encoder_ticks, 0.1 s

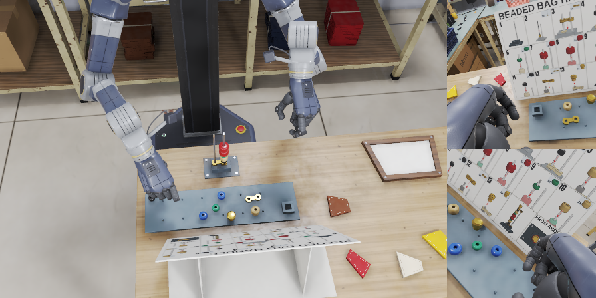R joints 29 36 -47 90 36 -76 10, 548 -94 90, -8 22 -97, 95 32 -1, 18, tips 17 24 106, 17 70 107, 6 44 74, -10 41 66, -22 39 60. L joints 50 35 -46 124 28 -103 45, 458 213 204, 11 -33 -94, -94 -34 0, 23, tips 17 -20 107, 17 -73 107, 6 -44 74, -10 -40 66, -21 -39 60. Torso joints 562. Base. Camera 1102 -10 1101, -55 5 -83, 9 100 0
2383,2459,1518,3071,2461,1186,2160,18,17,24,106,17,70,107,6,44,74,-10,41,66,-22,39,60,2615,2444,1527,3464,2366,880,2555,23,17,-20,107,17,-73,107,6,-44,74,-10,-40,66,-21,-39,60,562,0,0,2048

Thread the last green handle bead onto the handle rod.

2286,2484,1508,2985,2417,1256,2211,17,17,25,106,17,70,107,5,44,74,-10,41,66,-21,39,60,2615,2444,1528,3464,2366,880,2554,24,17,-20,107,16,-74,108,6,-44,74,-10,-40,66,-21,-39,60,562,0,0,2048
